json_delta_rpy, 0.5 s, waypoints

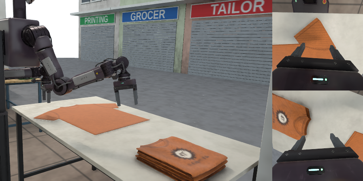R 362 -649 235, 4 -21 -98, -43 88 -21, 88. L 247 101 121, 0 0 -100, 7 100 0, 87. Base. Camera -454 -1584 524, 67 72 -18, 74 -68 5

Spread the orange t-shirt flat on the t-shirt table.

{"right": {"position": {"x": -4.9, "y": 59.2, "z": -36.2}, "rotation": {"roll": 2.7, "pitch": 1.9, "yaw": 15.8}, "grip": 0.71}, "left": {"position": {"x": -44.1, "y": -2.9, "z": -14.4}, "rotation": {"roll": 0.1, "pitch": 0.0, "yaw": -14.5}, "grip": 0.70}}
